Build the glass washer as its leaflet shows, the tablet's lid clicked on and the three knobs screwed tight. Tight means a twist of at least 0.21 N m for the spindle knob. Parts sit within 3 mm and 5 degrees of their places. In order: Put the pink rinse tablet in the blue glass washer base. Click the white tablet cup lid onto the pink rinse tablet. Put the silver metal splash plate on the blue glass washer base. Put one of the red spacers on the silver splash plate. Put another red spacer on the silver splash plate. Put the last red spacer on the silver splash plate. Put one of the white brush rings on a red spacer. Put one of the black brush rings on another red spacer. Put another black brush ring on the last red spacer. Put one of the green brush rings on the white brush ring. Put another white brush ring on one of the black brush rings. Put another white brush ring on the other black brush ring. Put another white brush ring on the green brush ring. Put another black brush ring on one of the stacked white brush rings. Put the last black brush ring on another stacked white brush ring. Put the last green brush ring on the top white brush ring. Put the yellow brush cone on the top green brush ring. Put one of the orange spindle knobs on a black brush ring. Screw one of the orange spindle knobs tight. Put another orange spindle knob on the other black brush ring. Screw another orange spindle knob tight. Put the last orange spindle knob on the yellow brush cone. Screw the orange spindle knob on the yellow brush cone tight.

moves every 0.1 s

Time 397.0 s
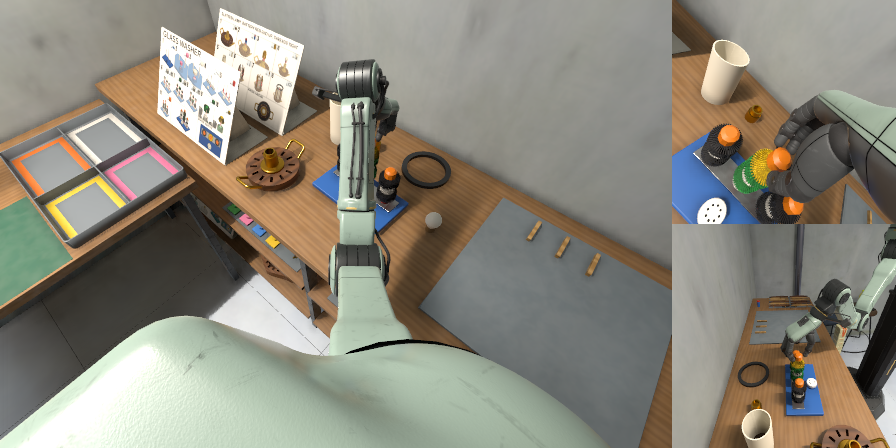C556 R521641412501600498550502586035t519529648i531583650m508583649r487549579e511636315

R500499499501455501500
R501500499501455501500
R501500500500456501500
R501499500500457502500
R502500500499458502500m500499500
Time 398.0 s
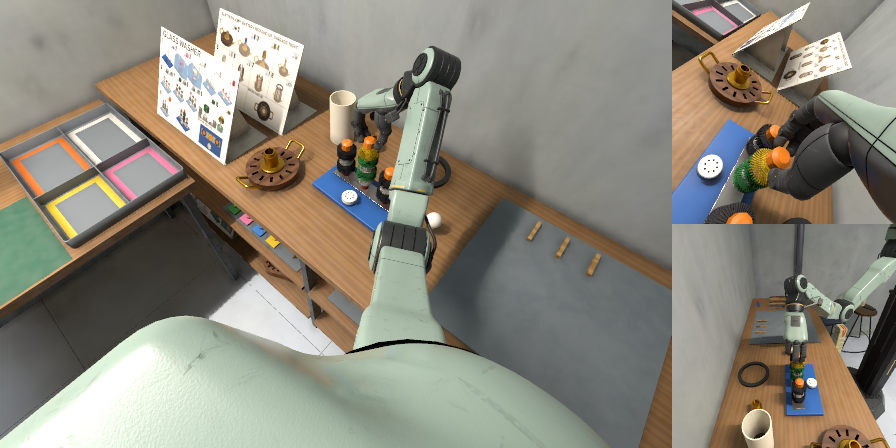C556 R521641411502600500433502574028t519532648i531580650m508579649r487549580e527628319

R500499499500541500500t502519495i498491498m500492497r500500496
R499500500500543500500t504530489i498485495m499487494
R499500501500544500500t504527490r500500496
R499499501500545499500t503526491i498486496m500488496r500500497
R499499501500546499500t503523493i498487497m500490497r500500497
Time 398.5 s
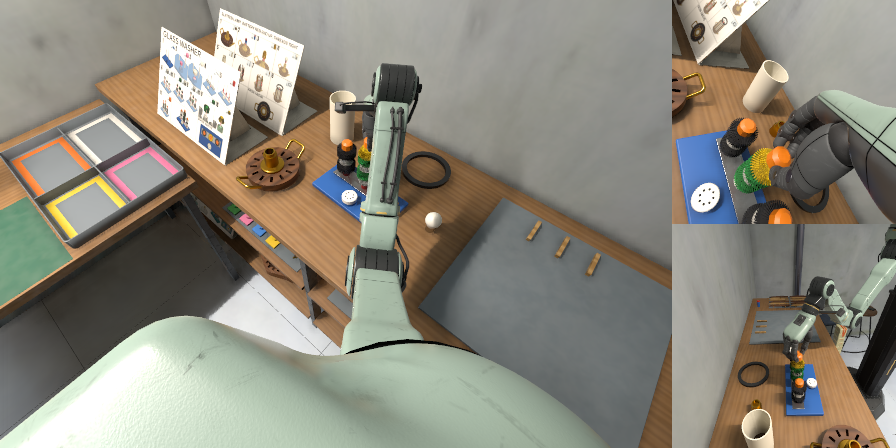C556 R521641412499600498515502599022t519536648i531578649m507576648r487549574e516637314

R499500502500545499500t503521494i498489498m500492498r500500497
R499500502499544499500t503517495i498491498m500494498r500501497
R499500501499544499500t503513497i499494498m500496499r500501497
R499500501499542499500t502508498i499496499m500498499r500500499
R499500502499536499500t500502500i500499500m500499500r500499501
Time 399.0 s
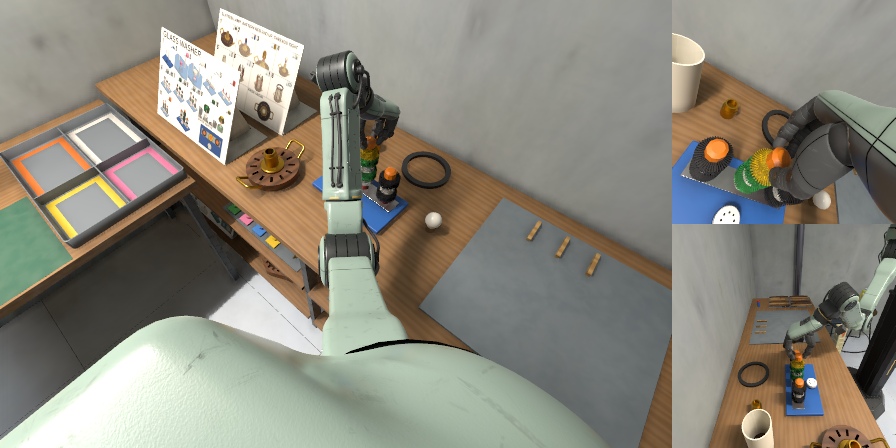C556 R521641412498600499580502561023t519535648i531577650m508576649r487550570e504631320

R500500502500523499500t500501500i500501500m500500499r500499502
R500500501500500499500t501500500m500501500
R500500500499478499500i500501500
R501500500499465499500t501500499i500501500m500501500
R501500500500459500500t500497499i500504500m500504500
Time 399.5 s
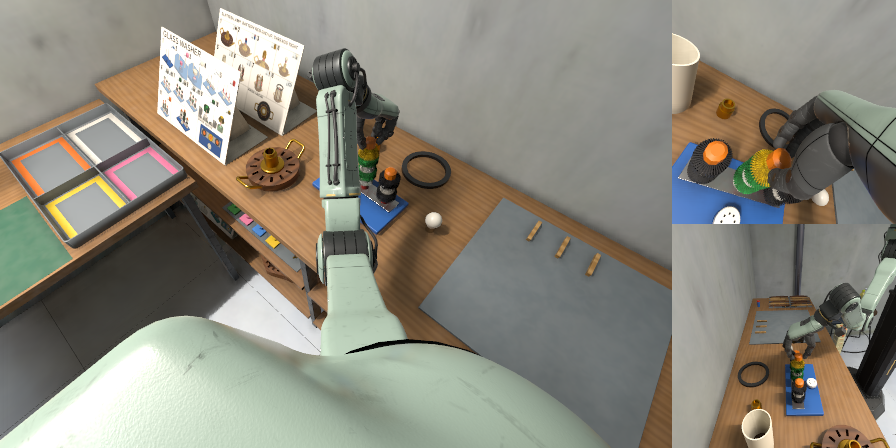C556 R521641412500600498577501564027t519532648i531579650m507578649r487549572e504632318

R501500499500456501500t499496499m500504500
R501500499500455501500
R501500499500456501500t500498500i500502500r500500503
R501500500500456501500t501500501m500501501r500500505
R501500500500457501500r500500506
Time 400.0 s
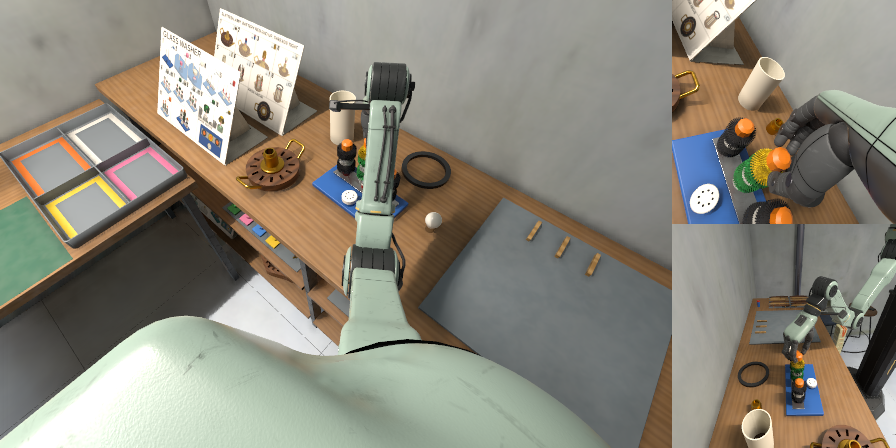C556 R521641412501600498512502599035t518528648i531583650m507582649r487548574e517636314

R501500500500457501500m501501501
R501500500500457502500r500500503
R501500500500459502500t501502500i500498500m500497500
R501500500500465501500t501505500i500495500m500495500
R501499500500479501500
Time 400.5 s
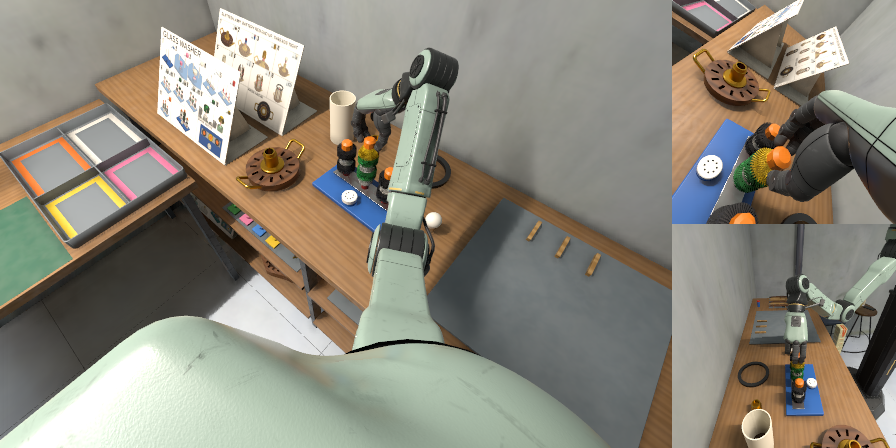C556 R521642412503600499436502577033t519530648i531583650m508582650r487548580e528627320

R501499500500503501500t500504500i500496500
R500500499500524501500t500505499i499497499m500497499r500500499
R499500499500536500500t501513496i499494498m500493497r500500497
R499499499500541500500t503520494i498491497m499490496r500500496
R499499500500543500500t502517495
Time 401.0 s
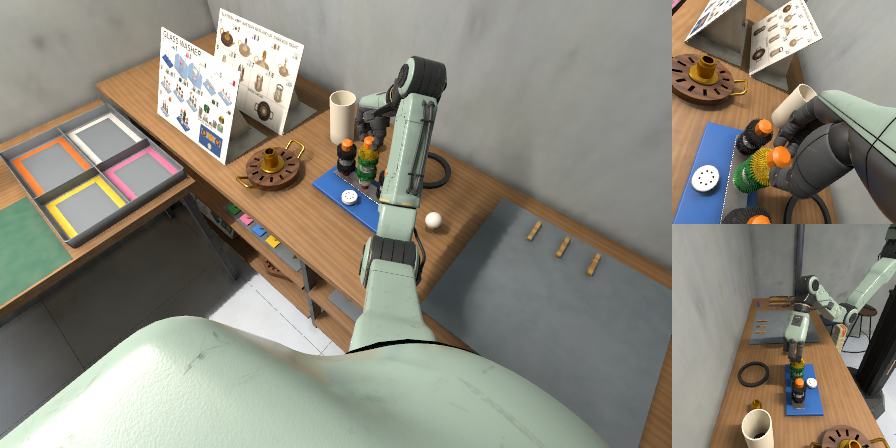C556 R521641412501600499469502595023t519536648i531578649m508577649r487549577e523634316

R499499500500543500500i499491498r500500497
R499499500500544499500i499492498r500500497
R499499501500545499500t503515496m500493497r500500497
R499499501500544499500t503513497i499493498m500494498r500500497
R500499501499544499500t503512497i499494498m500495498r500501497
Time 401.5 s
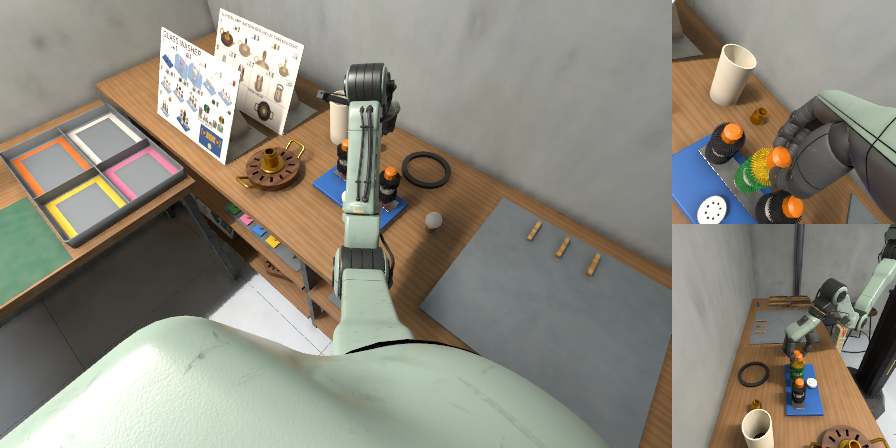C556 R521642412499600499551502586022t519535648i531578649m507576649r487549572e510636315

R500499501499544499500t502511498i499495499m500496499r500501497
R499499501500540498500t501506499i499497500m500498500r500500499
R500499502500535498500t500501500i499500500m500499500r500499502
R500499501499519499500t500500499i500501500m500501500
R500499501499494500500
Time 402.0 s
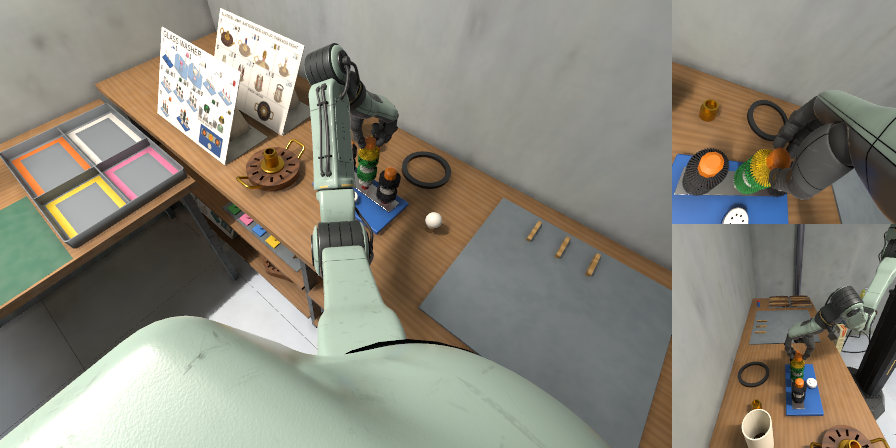C556 R521641412499600499593502538025t518533648i531578650m507576650r487549571e502627322

R500499501500474500500t501500500i501502500m500501500
R501499499500463500500t501500500i500502500m500501499
R501499499500459500500t500498500i500504500m500504499
R501500500500456500500i500502500
R501501500500455500500m500502500
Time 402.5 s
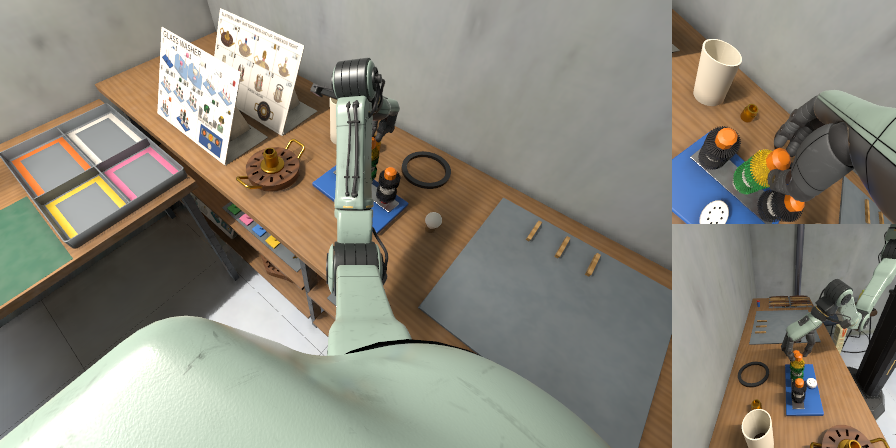C556 R521641412500600498549501587031t519531648i531582650m507581649r487548572e510636315

R501501499500455501500m500502501r500500503
R501500499500455501500t501499500i500501500r500500505
R501500499500455501500r500500505
R501500500500456502500m501501500r500500504
R501500500500457502500t500499501m501500500r500500503
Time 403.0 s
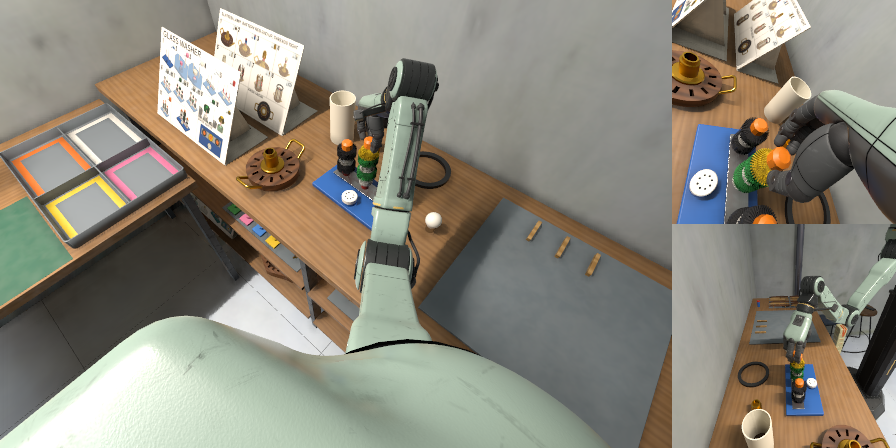C556 R521641412502600499473502596034t519530648i531583650m507583650r487548577e523633316

R501500500500461501500t500502501i499497500m501496500
R501500500499467501500t500504500i499496500
R500499500499485501500t500505500i500496500m500496500
R500499500500510501500t500505499i500499500
R499500499500529501500t501514497i499495499m499494498r500500497
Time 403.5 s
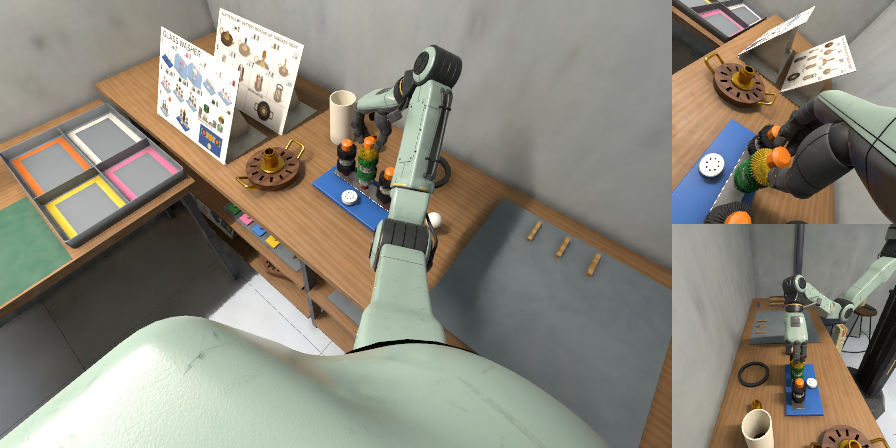C556 R521641411502600499430502572027t519533649i531580650m508579650r487548580e528627320

R499499499500539500500t503522493i499491497m499491496r500500496
R499499500500543500500t503519494
R499499500500544500500t503518495i499490497m500491497r500500496
R498499501500545499500t503515496i498491498m500492498
R498499501500545499500m500493498r500500497
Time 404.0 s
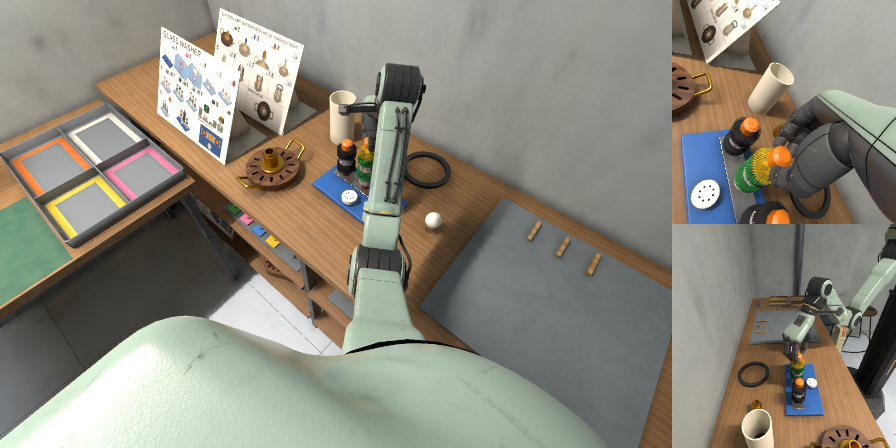C556 R521642412500600498500502600022t519536648i531578649m508577649r487548574e517637314

R499499501500545499500t503514496i499493498m500494498r500501497
R499499501500545499500t502511498i499495499m500496499r500501497
R499499501500544499500t502509498i499496499m500497499r500501497
R499498501499543499500t501507498i499497499m500498499
R499498502499538498500t501503499i500499499m500499499r499500500
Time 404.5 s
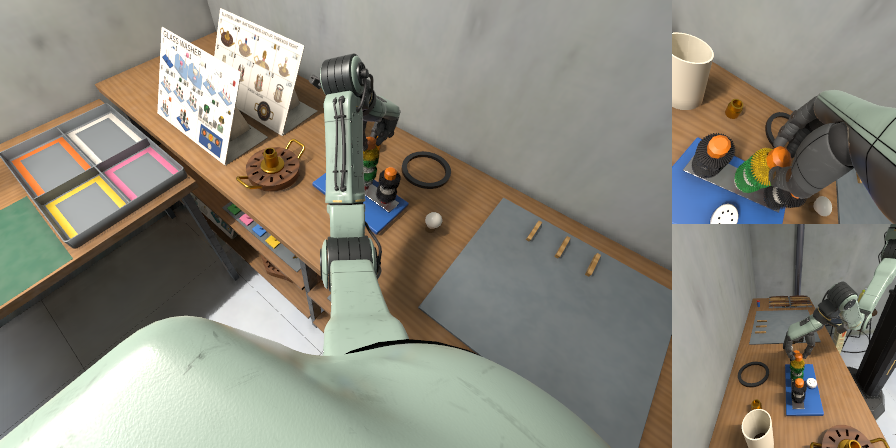C556 R521642412498600499580503560024t519535648i530579650m508577649r487550570e504632319

R500499502500532498500t500501500i500499500m500499500r500500502
R500498501500520499500t501500500i500501500m500501500
hold
Rt502500500i500502500m500501500
Rt501499500i500503500m500502500
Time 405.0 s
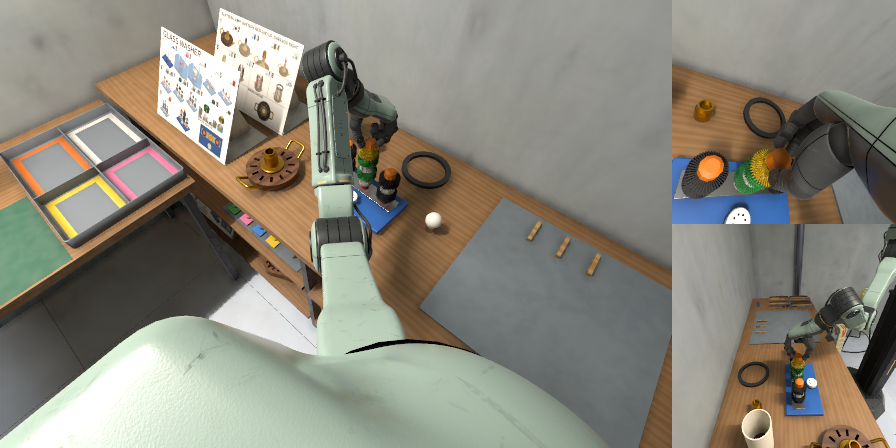C556 R521641412499600499595502532028t518532649i531580649m508578650r487550571e501626323

R500500500500501500500t501497499i500503500m500504499
R500500500i500501500
Rm500502500r500499501
R500500499500496500500t500499501i500500501m500502501r500499504
R500500499500490500500i500501501r500499506
